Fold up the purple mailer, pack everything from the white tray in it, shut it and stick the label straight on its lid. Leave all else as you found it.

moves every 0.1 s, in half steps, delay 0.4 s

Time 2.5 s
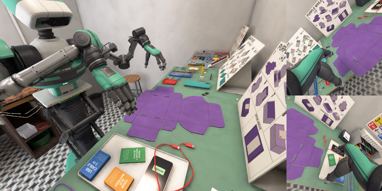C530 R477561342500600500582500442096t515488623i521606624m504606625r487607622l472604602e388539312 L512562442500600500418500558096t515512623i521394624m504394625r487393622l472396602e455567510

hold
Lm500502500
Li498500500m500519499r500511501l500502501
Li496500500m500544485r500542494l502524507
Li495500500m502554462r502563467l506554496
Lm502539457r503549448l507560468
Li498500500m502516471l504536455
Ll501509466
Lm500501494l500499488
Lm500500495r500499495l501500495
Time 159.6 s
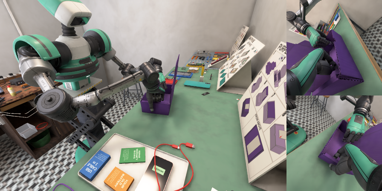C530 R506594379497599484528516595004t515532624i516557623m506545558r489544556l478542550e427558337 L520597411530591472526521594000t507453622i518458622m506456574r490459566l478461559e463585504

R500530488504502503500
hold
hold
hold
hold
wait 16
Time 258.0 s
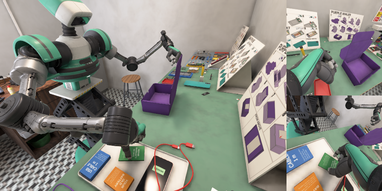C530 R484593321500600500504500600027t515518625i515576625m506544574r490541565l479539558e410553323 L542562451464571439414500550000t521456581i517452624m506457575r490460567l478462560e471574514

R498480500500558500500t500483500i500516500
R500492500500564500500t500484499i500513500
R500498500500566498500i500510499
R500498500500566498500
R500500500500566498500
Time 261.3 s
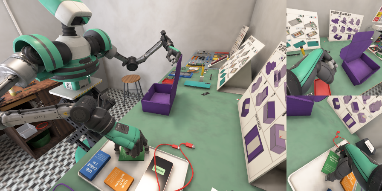C530 R485597321500600500600500497061t515495624i515598625m506544575r490540566l479539559e377549316 L542562451465571439414500550000t521456581i517452624m506457575r490460567l478462560e471574514

R498514500t501522501i501480501m500500497
Rt501518501i501484501m500500497r500500497l501501497
R498516500t501512501i501490501m500500497r500500497
Rt501510501i501492501m500500497l500500498
Rm500500497r499501498l500500499
hold
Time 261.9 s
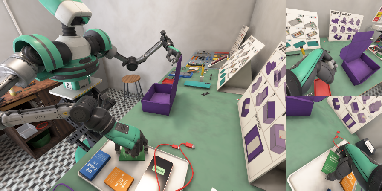C530 R485597321501600500600499497055t515498624i515593625m506544572r491540563l479539557e377549316 L542562451465571439414500550000t521456581i517452624m506457575r490460567l478462560e471574514

hold
R498518500r500501500
R498522500r500501499
R498524500t500511501m500501499l500501499
R498526500t500510501r500501498
R498528500t500509501i500492501m500500499
Ri500493501
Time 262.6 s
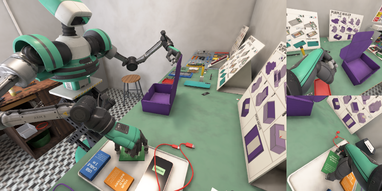C530 R485597321501600500600499497056t515498624i515593625m506544567r490541560l479540554e377549316 L542562451465571439414500550000t521456581i517452624m506457575r490460567l478462560e471574514

R498528500r500500501
Rt501509501i501494501m500500501
Rt501508501l501499501
hold
Rm500500501r500500501
R498524500
R496518499
R496510499
R498502500
R500494500
R500486500t500507501m500500501
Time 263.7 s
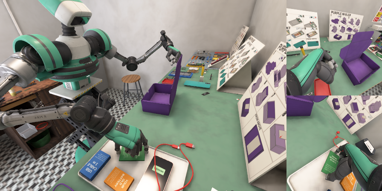C530 R486597321501600500600499497057t514497624i514593625m506544567r490542560l479540554e377549316 L542562452465571439414500550000t521456581i517452624m506457575r490460567l478462560e471574514

R500478502
R498476502i500497500
R500480500t500498499i500504499m500500506r500498506l500499505
hold
R500504500t500498500 L500500500
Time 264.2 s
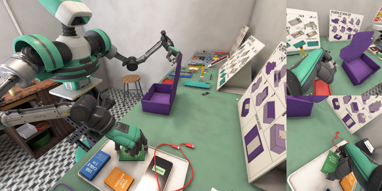C530 R485596321500600500600500497051t515501624i515590626m506544568r490542560l479540554e377548316 L542562451465571439414500550000t521456581i517452624m506457575r490460567l478462560e471574514

hold
Rm500499501
hold
hold
R489476476500514500500t500496500i500504500
